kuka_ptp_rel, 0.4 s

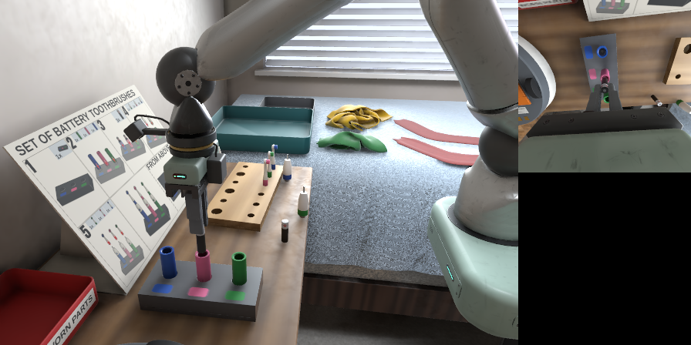R joints -22 33 1 88 0 59 23, 563 218 144, 0 0 -100, 0 -100 0, 12. Torso joints 469. Base. Camera 386 698 467, 15 -89 -43, -99 -16 -1

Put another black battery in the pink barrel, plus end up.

PTP_REL {A1 -0.01, A2 0.43, A3 0.00, A4 0.33, A5 -0.01, A6 -0.76, A7 0.02}
GRIP(0.0)
